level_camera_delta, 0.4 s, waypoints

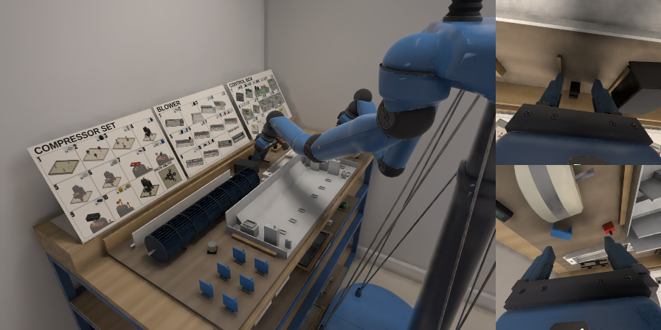R 420 564 1375, -30 91 29, -69 0 -72, 94. L 36 628 1273, -32 92 23, -59 0 -80, 54. Base. Camera 666, -1 46 89, 100 2 0

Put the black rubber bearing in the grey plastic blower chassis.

R500500500 L479498522506499508500 B500500500
